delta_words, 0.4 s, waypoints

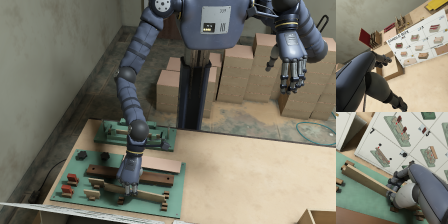R -92 854 570, 0 100 0, -26 0 -97, 0, tips 15 41 122, 24 56 124, 5 56 124, -10 42 57, -22 41 52. L 338 439 683, 0 100 0, -14 0 99, 96, tips 15 12 123, 21 -106 124, 4 -106 125, -13 -107 122, -28 -104 102. Base. Camera 902, 2 65 76, 100 -3 0

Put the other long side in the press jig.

R up 25 tipaway 0t502520491i498490496m500489494r499501499l500501499 L right 0 B500500500
